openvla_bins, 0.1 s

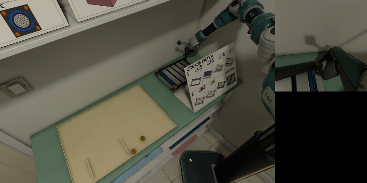R 402 -297 1199, 7 65 76, 14 -76 63, 10, tips 19 28 124, 15 63 125, 7 45 63, -10 43 56, -22 41 51. Base. Camera 1649, -7 -65 -76

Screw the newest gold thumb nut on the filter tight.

127 127 129 128 126 125 0 128 127 129 128 129 129 128 128 128 128 128 128 128 128 128 128 128 128
